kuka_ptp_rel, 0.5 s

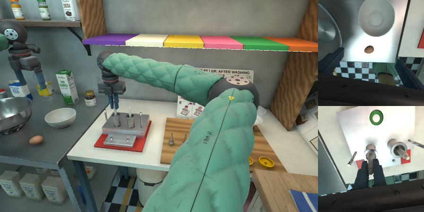R joints 95 15 -90 90 95 -91 63, 782 126 166, 0 0 -100, 19 -98 0, 11. L joints 95 71 -76 111 -82 106 -139, 674 458 270, 0 0 -100, 0 -100 0, 110. Torso joints 627. Base. Camera 202 -290 551, 83 28 -49, 32 -95 1

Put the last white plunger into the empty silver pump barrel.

R: PTP_REL {A1 -1.27, A2 0.00, A3 -0.51, A4 0.17, A5 -1.23, A6 0.86, A7 0.13}
R: GRIP(6.8)
